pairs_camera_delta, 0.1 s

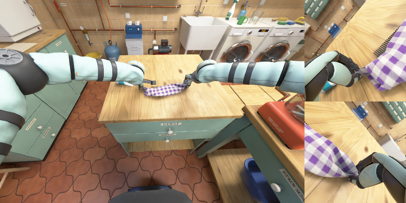R 204 -87 611, -2 62 78, -5 -78 62, 0, tips 13 36 103, 17 48 105, 3 50 105. L -65 -78 596, -1 62 78, 6 78 -62, 0, tips 13 -39 102, 19 -50 105, 3 -51 104. Base. Head -3 34. Camera 1246, 1 -65 -76

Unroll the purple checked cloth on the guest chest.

R: position x=+0 y=+0 z=+0 grip=-1 thumb thumb_x=+1 thumb_y=+10 thumb_z=-4 index index_x=+0 index_y=-11 index_z=-4 middle middle_x=+0 middle_y=-3 middle_z=-1 | L: position x=+0 y=+0 z=+0 grip=+1 thumb thumb_x=+2 thumb_y=-15 thumb_z=-7 index index_x=-2 index_y=+14 index_z=-6 middle middle_x=+1 middle_y=+5 middle_z=-2 | base forward=+0 left=+0 turn_left=+0.0 | head pan=+0.0 tilt=+0.1
